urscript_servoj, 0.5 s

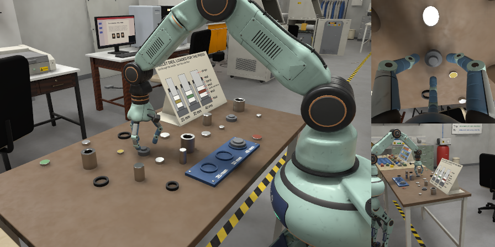R joints 23 38 90 4 46 -40, 493 -220 50, -1 0 -100, 97 24 -1, 63, tips 0 -39 147, 34 19 147, -34 20 147. Torso joints 282. Base. Camera 311 693 511, 3 -92 -39, -100 -3 0
servoj([0.4070, 0.6608, 1.5717, 0.0682, 0.7977, -0.6916])
rq_move(142)
set_thumb([0.000, -0.039, 0.147])
set_index([0.034, 0.019, 0.147])
set_middle([-0.034, 0.020, 0.147])
set_torso([0.282])
set_base([0.000, 0.000, 0.0000])

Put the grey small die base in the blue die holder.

servoj([0.4114, 0.6909, 1.5811, 0.0905, 0.7525, -0.7146])
rq_move(141)
set_thumb([0.000, -0.040, 0.147])
set_index([0.035, 0.019, 0.147])
